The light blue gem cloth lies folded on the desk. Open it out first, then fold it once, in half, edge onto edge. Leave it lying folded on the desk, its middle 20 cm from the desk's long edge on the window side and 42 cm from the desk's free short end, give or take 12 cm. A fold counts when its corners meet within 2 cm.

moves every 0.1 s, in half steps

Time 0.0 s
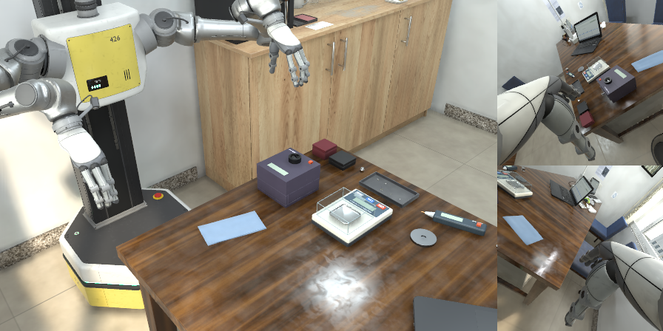C533 R409659475500600500563500423104t509490633i525612635m507613635r489613631e307623490 L524636579500600500437500578104t509510633i525388635m506387635r489387631e517632674

R498498502 L498498502
Li499500500m500502500
Li497500500m499521498r499511501
Li494500500m498547484r499545493
Li493500500m500558458r500563468
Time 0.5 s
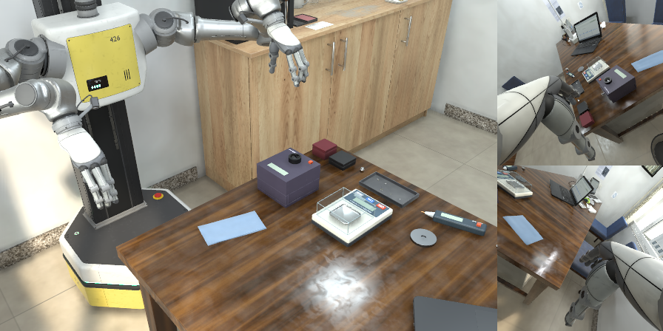C533 R409659475500600500563500423104t509490633i525612635m507613635r489613631e307623490 L524636579500600500437500578094t509510633i522388635m505412632r488405632e517632674

Lm501541454r501553444
Lm502517468r502524451
hold
Lm500501493r500500492
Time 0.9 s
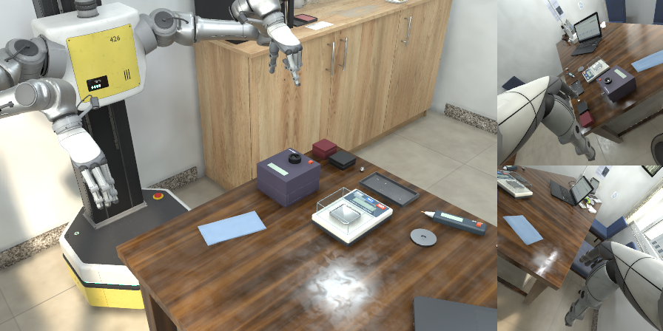C533 R409659475500600500563500423104t509490633i525612635m507613635r489613631e307623490 L524636579500600500437500578073t509510633i517389635m507453585r489457574e517632674

Lm500500495r500499497
Ri499500500m500498500
Ri497500500m499479498r500489501
Ri494500500m498453484r499455493
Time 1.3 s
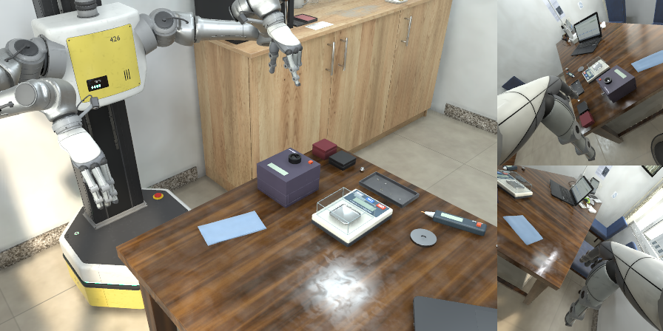C533 R409659475500600500563500423103t509490633i524612635m506606635r489610632e307623490 L524636579500600500437500578073t509510633i517389635m507453580r489456571e517632674

Ri493500499m500442458r499437468
Rm501459454r500447443
Rm502483468r500477450
Rr501495477
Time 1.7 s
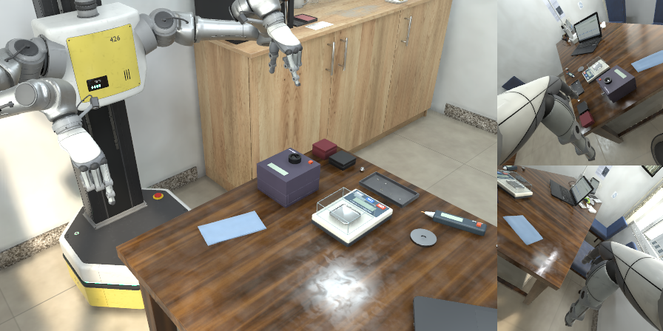C533 R409659475500600500563500423074t509490633i517612634m506547588r488543579e307623490 L524636579500600500437500578073t509510633i517389635m507453580r489456571e517632674

Rm500499493r502500493
Rm500500495r501500497
hold
hold
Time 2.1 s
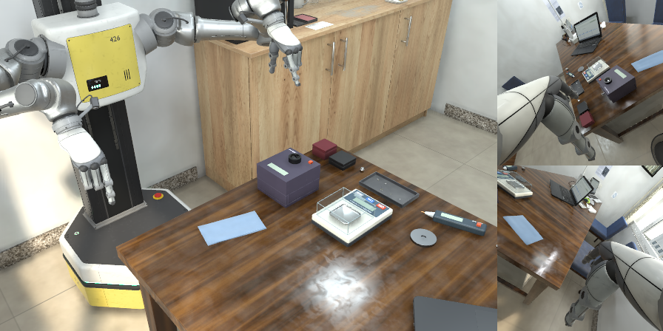C533 R409659475500600500563500423073t509490633i517612634m506547581r489543572e307623490 L524636579500600500437500578073t509510633i517389635m507453580r489456571e517632674

R516500502t501505501i500491502 L497502492t501495501i500503501
R532502504502502498500t501507501i499490502 L496504483498500502500t501492501i499507501
R546504506503504496500i500491501 L495506475497500504500t502489500i500510500
R552502507503504496500t501504500i500495500 L494508471497500504500t502490500i500510500
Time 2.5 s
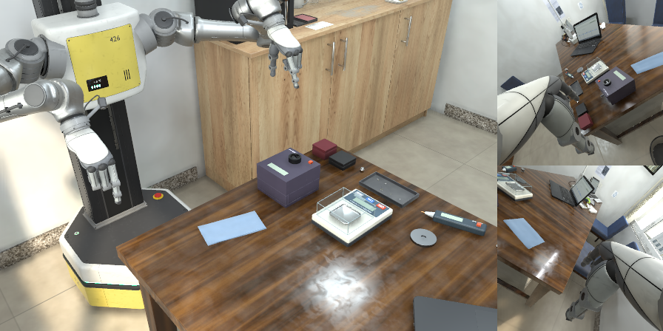C533 R414660475501600501562501422063t510496634i516604636m507547580r489543571e312624488 L524637576499600500437500577063t510504634i516395636m507453580r489456571e517633671

R557502510503502496500t501503500i500497500 L492508469497500504500t502490500i500509500
R561502508503504496500t501503500i500496500 L492508469496500503500t502491500i500509500
R565502509503504494500t501503500i500496500 L491508464496500503500t502490500i500510500
R569502511503504494500t501503500i500496500 L491510462496500503500t502489500i500509499
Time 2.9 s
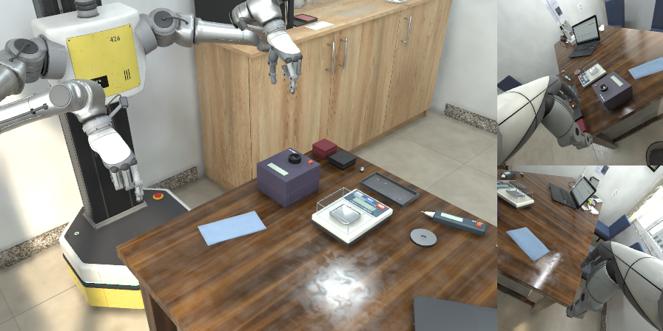C533 R428661477504600504560501420055t510500634i516597636m507547580r489543571e325627487 L522639568496600497437499578042t512489634i517409636m507453580r489456571e518635665

R573504510503504494500t501503500i500496500 L491512460497500506500t502490500i500510500
R575504510503504494500t501504500i500496500 L491510460495500505500t502491500i500510500
R575504510503504494500i500496500 L491512458496500503500t501492500i500511500
R575504512503504494500t501504500i500496500 L489512458496500503500t501493500i500511500
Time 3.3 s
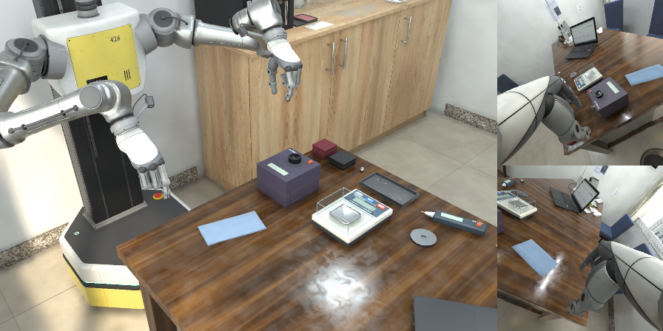C533 R442662479506600507558502419049t511504634i517593636m507547580r489543571e340628487 L521641560492600495437499578026t514479634i517420636m507453580r489456571e518638657

R575504510503504494500t501504500i500496500e575518512 L490510456495500505500t501493500i499505500
R571506510501504494500t501504500i500496500e571516514 L490510456495500505500t500499500i500501500
R569508509501504494500t501504500i500495500 L490512456496500503500t500497499i500506498m500500499r500500499
R566506507501504494500t501504500i500495500 L491512458496500503500t500501500i500503500m500499500r500501500
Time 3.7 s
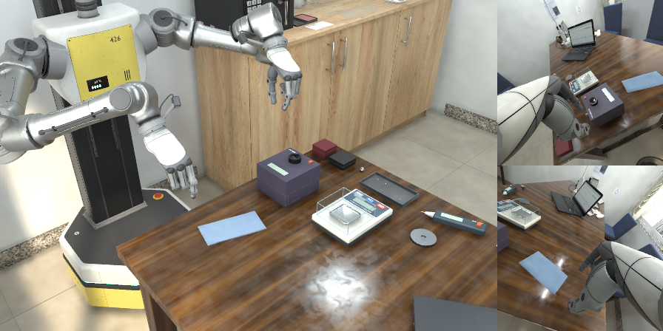C533 R460664481510599509556502417041t512509634i517587636m507547580r489543571e355631490 L519645550488599493437498578016t515473634i517428635m507453580r489456571e517641649

R562504506503504494500i500495500 L491508458495500505500t501497500
R555508507t501503500i500495500 L489510460m500500501
R548508506501502496500i500495500 L491510462496500503500t500499500i500502499
R542510504501502496500t501503500i500494500 L491508464496500503500t500495499i501506498m500500498r500499499
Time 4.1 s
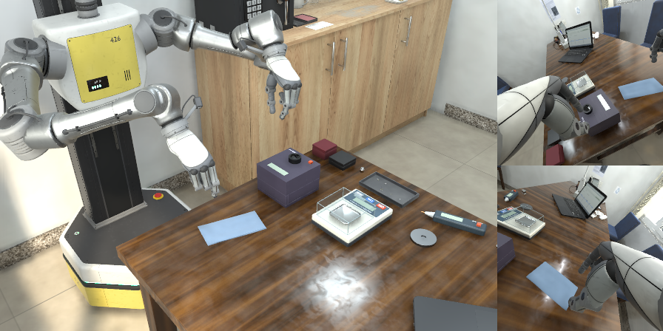C533 R473666482512599511554502416034t512513634i517581636m507547580r489543571e366631493 L517647541485598490437498578012t515470634i517430635m507453581r489457571e515643642

R532510500501502496500i500494500 L490508466496500503500t500499500i500499500m500500499r500499500
R524512499t501503500i500494500 L490508468497500504500t500498500i500501500
R520516501t501504500i500494500 L492508471497500504500t500495499i500505499m500500498r500500498
R516522500t501504500i500494500 L492506469496500503500t500491498i501510497m500500496r500500497
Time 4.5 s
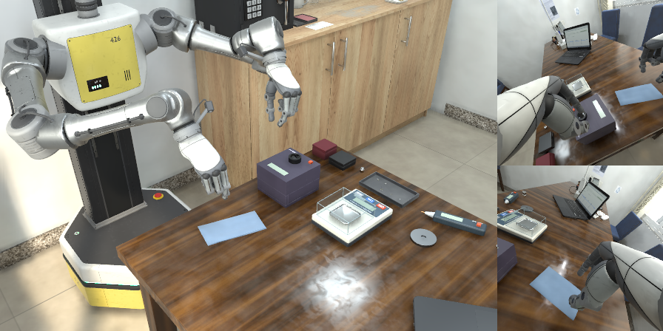C533 R479669482513598511553502415027t513517634i517574636m507547580r489543571e372632496 L516649534482598489437497578008t516467633i517434635m507453579r489456571e514644637

R514530500t501505500i500494499 L494506469t499502501i499496501m500500501r500500501
R512536500t501505500i500494499 L492508471497500504500
R512540498t501505500i500495500 L492508473497500504500
R510542499t501505500e514532514 L492506473
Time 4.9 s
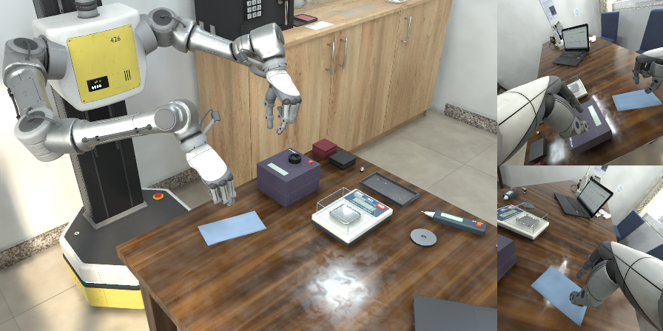C533 R483676482513598511553502415018t514523634i517567635m507547580r489543571e374635497 L515651527479597487438497578010t515469634i516431635m507453580r489456571e512646632

R508540499t501504500i500496500e512532514 L493506475496500501500
R506536499t500504500i500495500e511524512 L495504477
R506532501t501504500i501495500 L494504481498500502500
R506524501t501504500i501495500 L494502485498500502500
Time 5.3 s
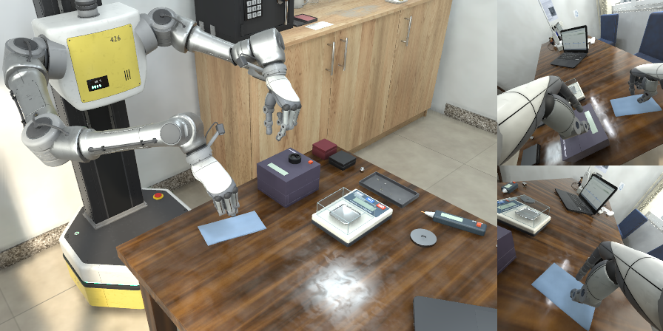C533 R485685482513598511553502415010t515528634i517561636m507547580r489543571e376640499 L514653522478596485438498578011t515469634i516430635m507453580r489456572e511646628

R502512500t501504500i501495500
Rt501504500i500495500 L496498497
Rt501504501
Rt501504500
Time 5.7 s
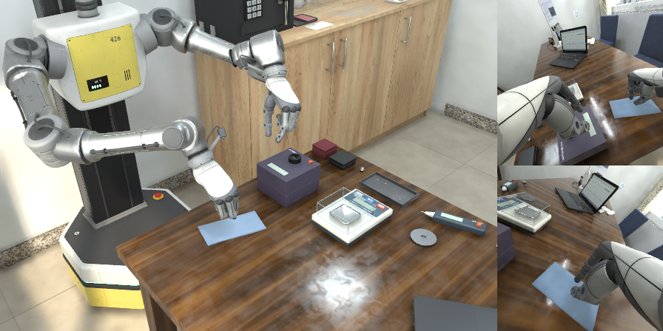C533 R485686482514598511553502415003t516532634i518556636m507547580r489543571e376641500 L514653521477596485438498578011t515469634i516430635m507453580r489456572e511647627

Rt501505500 L498498502
Rt501506500
R498496502
R496494503t501505500 L496496503
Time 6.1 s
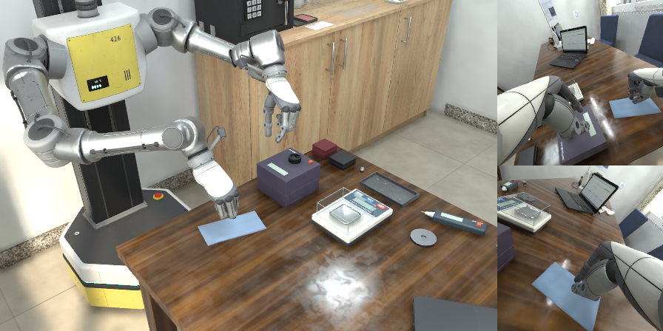C533 R485686482514598511553502415000t517539634i518555636m507547580r489543571e376641500 L514653521477596484438498578011t515469634i516430635m507453580r489456572e511647628

Rt501505500
Rt501505500
R498498500t501505500
Rt501504499i501495499m500500499
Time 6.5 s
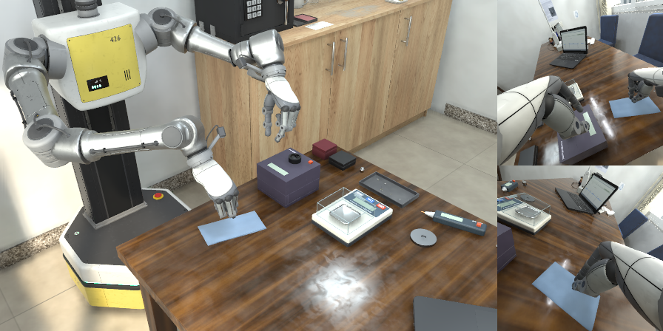C533 R485686482514598511553502415000t517542635i518556636m507547580r489543571e376640500 L513653521477596484438498578011t515469634i516430635m507453580r489456572e511647628

R498502502t500505498i501494498m500500497r500501497
R498512502m500500497r500500497
R496522501m500500497r500500497
R496528501m500500497r500501497
